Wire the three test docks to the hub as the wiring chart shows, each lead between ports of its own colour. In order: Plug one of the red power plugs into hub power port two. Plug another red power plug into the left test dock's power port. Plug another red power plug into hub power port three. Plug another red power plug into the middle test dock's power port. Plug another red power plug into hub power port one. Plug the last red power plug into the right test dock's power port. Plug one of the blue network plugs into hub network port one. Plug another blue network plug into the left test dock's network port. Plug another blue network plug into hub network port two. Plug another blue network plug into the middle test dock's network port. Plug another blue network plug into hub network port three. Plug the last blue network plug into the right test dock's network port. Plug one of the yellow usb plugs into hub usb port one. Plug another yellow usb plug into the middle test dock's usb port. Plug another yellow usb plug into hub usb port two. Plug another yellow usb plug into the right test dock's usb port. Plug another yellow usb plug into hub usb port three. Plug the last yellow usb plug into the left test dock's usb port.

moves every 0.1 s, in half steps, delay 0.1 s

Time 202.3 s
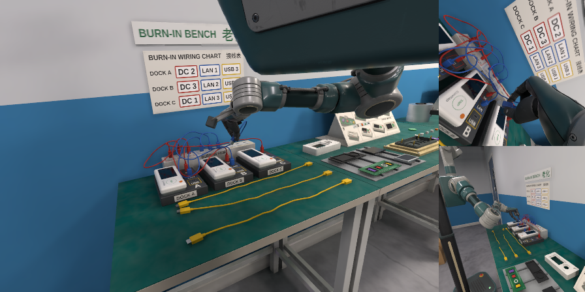C518 R512544419524585548450468581001t516534625i520555626m507545563r490543556l478542551e596514382

R582514584516518458500t503515495i499484493e513468518
R583522582511520457500t503517494i502483493e509478514
R582532580507520457500t503519493i501481492e502486510
R575546574504520460500t504522492i503480491e494498507
R566558565499518464500t503523492i504479491
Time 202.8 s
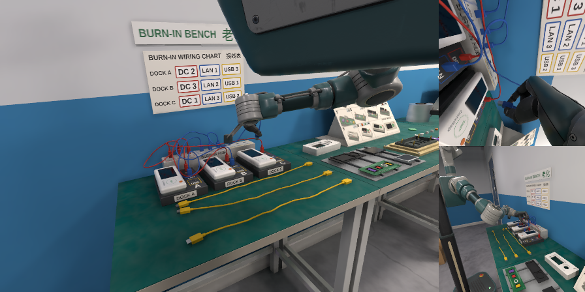C518 R535550441560563548454478586002t516533625i516555626m507545563r490543556l478542551e598507387

R546562547494516474500
R523560526492512486500
R508554505493506494500
R501542497
R500528496t501516495i502484494
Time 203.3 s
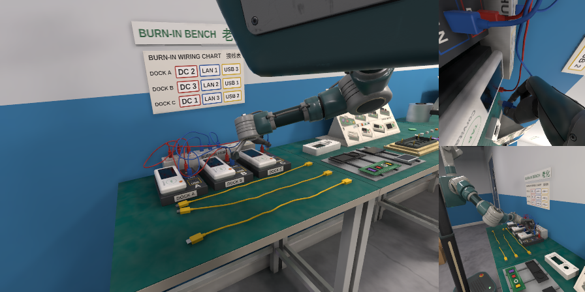C518 R544564450575554538461490591002t517534625i516555626m507545563r490543556l478542551e593512386

R501514497t501511497i502489497
Ri502489496
R499500496
hold
hold
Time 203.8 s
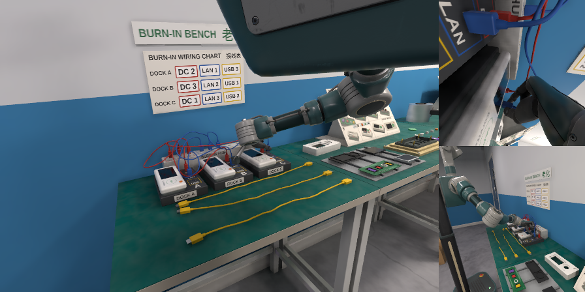C518 R544567450575554539461489591003t516533625i516556626m507545563r490543556l478542551e592514385

hold
hold
R504498499495496504500
R507496497488492509500
R510494498485490512500
R508496499483488513500
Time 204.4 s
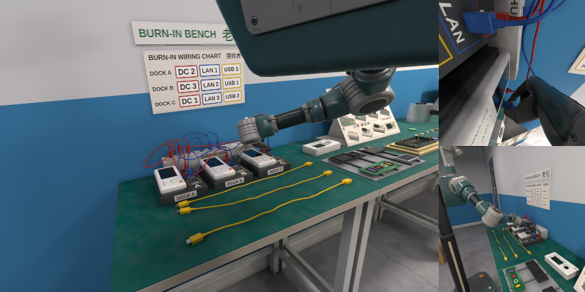C518 R544567450572558538458492591002t516533625i516556626m507545563r490543556l478542551e594512385

R506500500486490509500
R504502499491494505500
R501502497497498503500t500512497
R500500496499500503500
R500500496
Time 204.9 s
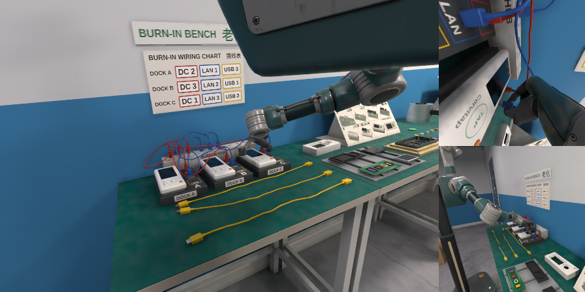C518 R545568450565566537453497588003t516533625i516556626m507545563r490543556l478542551e600507386

hold
hold
R499502498498498501500
R499504498498496501500
R501506497498496501500
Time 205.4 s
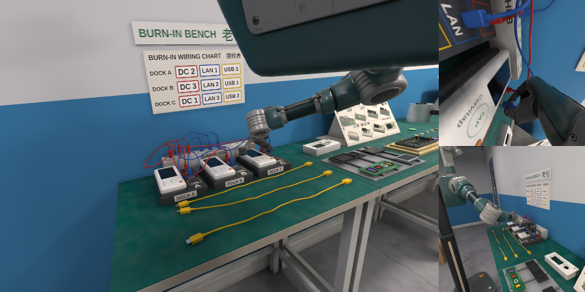C518 R545569450564567537452498588003t516533625i516556626m507545563r490543556l478542551e600506386

R501508497
R499510498
R499510498
R496510495i502487495
R495506493t502514496i502485495
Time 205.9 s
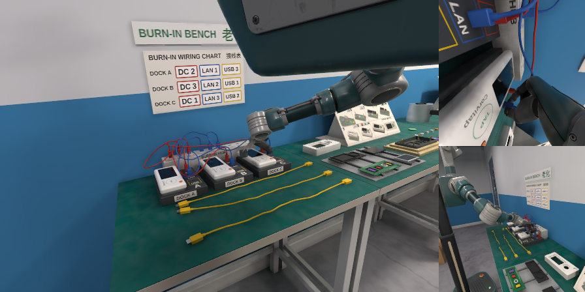C518 R545571450564568537451498587002t515533625i516556626m507545563r490543556l478542551e600507386

R495504493t503516495i503483494
Rt503518494i503481493
R499502496t504520493i504479491
Rt504522492i504477490
hold
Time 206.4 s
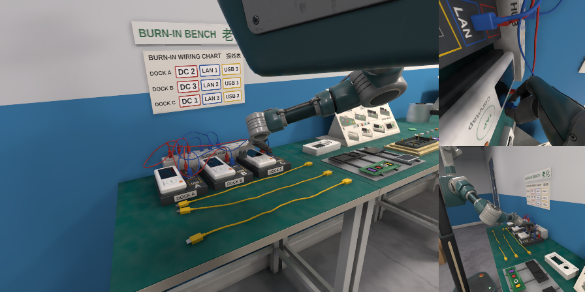C518 R544571449564568537451498587002t514534625i516556626m507545563r490543556l478542551e599508385

Ri504478490
hold
R500504496t504527489i504472486
R500508494t505532485i506467482
R501514491501500502500t506533485i507467481
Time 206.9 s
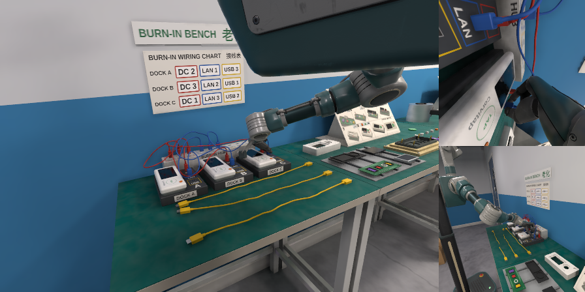C518 R544571449564568537451498587001t515534625i516556626m507545563r490543556l478542551e599508385

R503518490503500501500
R505522490503500501500i507467482
R504522488501500502500
R504522488501500502500
R505518490
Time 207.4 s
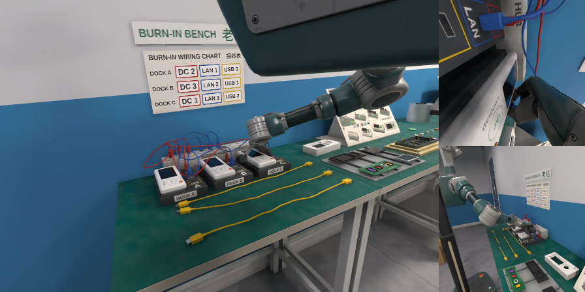C518 R545573449563567539451494587001t514535624i516556626m507545563r490543556l478542551e599509384

R505518490
hold
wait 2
R505508492t505520493i504476490
R505498492t501505499i501494499e506488504
R503494490t500499500i499500500e505486507
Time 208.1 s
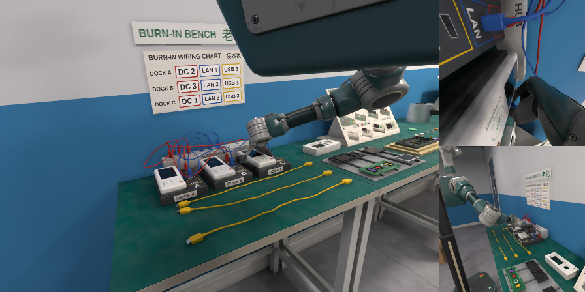C518 R545573448562567540451493587000t513536624i516557626m507545563r490543556l478542551e599509384

R499492492t499498500i499500499
R497490493500500500500t499497500i500500499
R497490493t499497500i500500499
R497492493t500493500i499505499m500500502r500499502l500499501
Rt501496500i499504498m500501504r500497503l501497503
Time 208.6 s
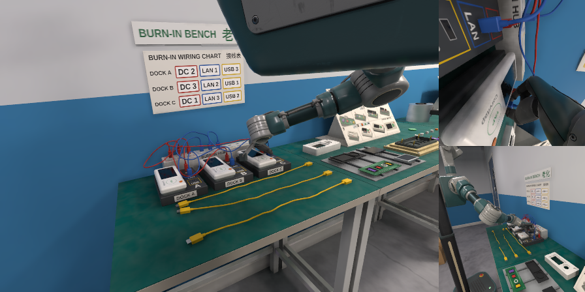C518 R544572447562568539451494587006t513533624i515562627m507545563r490543556l478542551e600507385

Rt502498500i500502498m500499504r500498506l500499504
Ri500500499m499498507r500499504l500499503
R499498498i500499500l500501504
Rm500501504r500500502l501499504
Ri500498500m500500502r500500502l501499504
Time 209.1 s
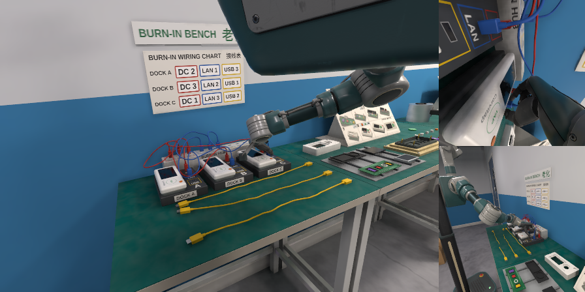C518 R544572447562568539451495587010t515529624i515566625m506543570r490540561l478540556e600507385

R499498498m500500502r500500502
Rm500500502r500500502
R497498499m500500502r500500502
Rr500500502
hold
R501498497
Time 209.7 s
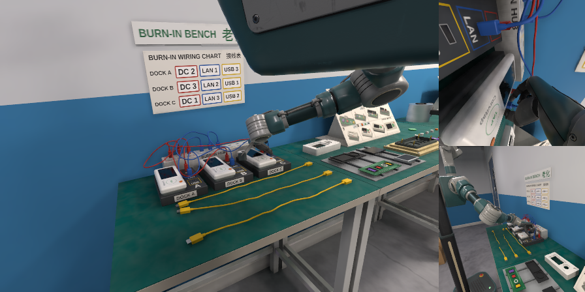C518 R544571447562568539451495587009t515529624i515564625m506543574r490540566l479539560e600508385

hold
R495490493
R487474488
R476452483497500497500
R469430480488500492500
R474420478475492490500t500499500i500501500
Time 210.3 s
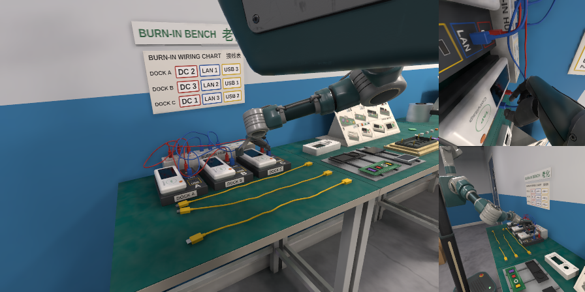C518 R541565445563567538451497587009t515529624i515564625m506543574r490540566l479539560e599507386

R491422476463474493500
R508436476456458491500
R519450476451452489500i500501500
R522464479451452484500t501499500i500501500
R522470479452452482500
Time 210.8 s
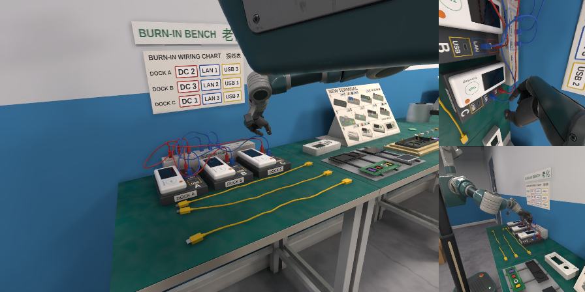C518 R540549439560573531430530565011t515528624i515565625m506543574r490540566l479539560e606491391

R522476479455454479500t500498500i499502500
R526478477457454476500t500499500i500501500
R527484475461454476500i500501500
R528488472465456477500
R529492470470458477500
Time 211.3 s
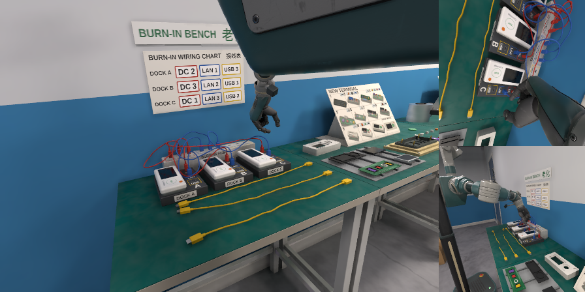C518 R546544434562572530422560516013t515527624i515566625m506543574r490540566l479539560e610477392

R530492471472458478500
R530494471474458482500t500499500
R532496473475460484500
R534498472478462487500
R534498472479464489500
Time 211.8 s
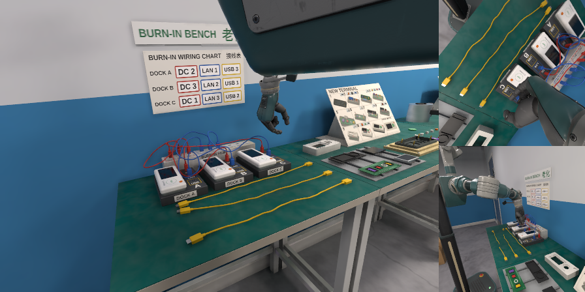C518 R554542427562570536435571474014t515526624i515566625m506543574r490540566l479539560e612472392

R534498470477466491500
R534498470476466494500
R532502471475468497500
R532504471473468497500
R530506471473468497500
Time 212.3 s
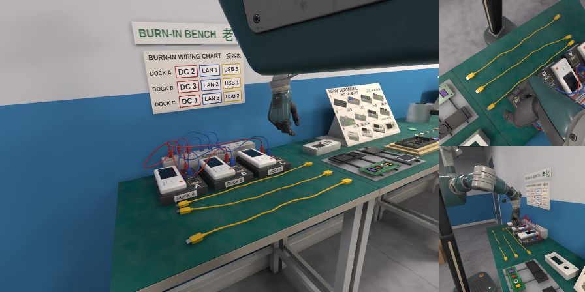C518 R562543421554574539452566442014t515526624i515566625m506543574r490540566l479539560e615463390

R529506474471468496500
R526508477470466494500
R526512479467466493500
R524516480467466491500
R523518481467464491500
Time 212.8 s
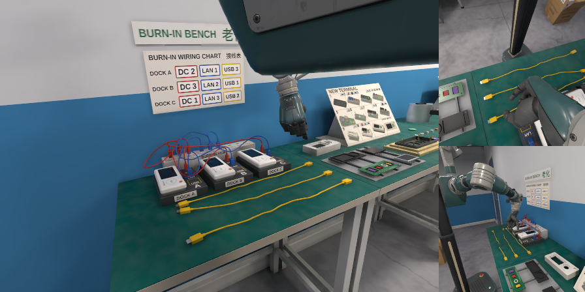C518 R569546415546582533476548415014t515526624i515566625m506543574r490540566l479539560e616461389

R519522482468462489500
R520526484468460484500
R516530485471458481500
R516532485473456480500
R518540485476456477500
